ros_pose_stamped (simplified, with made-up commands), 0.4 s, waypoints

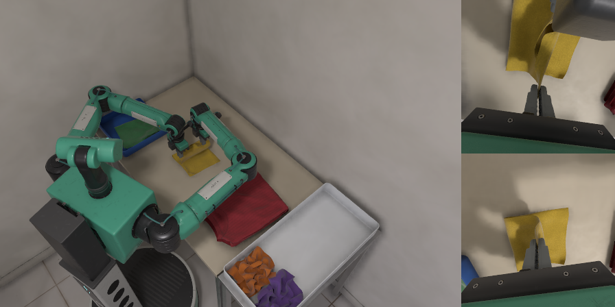R 633 -1 105, 0 0 -100, -30 -95 0, 3. L 510 46 106, -1 0 -100, -31 -95 0, 4. Base. Camera -299 -758 1543, 52 33 -79, 54 -84 0
right_pose: {position: {x: 0.6330, y: -0.0007, z: 0.1047}, orientation: {x: 0.988, y: -0.152, z: -0.002, w: 0.000}}
right_gripper: {position: 0.0028}
left_pose: {position: {x: 0.5096, y: 0.0460, z: 0.1057}, orientation: {x: 0.988, y: -0.156, z: -0.002, w: 0.001}}
left_gripper: {position: 0.0044}
base: {forward: 0.0000, left: 0.0000, turn_left: 0.000}

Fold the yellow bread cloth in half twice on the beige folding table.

right_pose: {position: {x: 0.6222, y: -0.0306, z: 0.0667}, orientation: {x: 0.988, y: -0.152, z: -0.003, w: 0.001}}
right_gripper: {position: 0.0058}
left_pose: {position: {x: 0.4986, y: 0.0167, z: 0.0667}, orientation: {x: 0.988, y: -0.156, z: -0.002, w: 0.002}}
left_gripper: {position: 0.0061}
base: {forward: 0.0000, left: 0.0001, turn_left: 0.000}
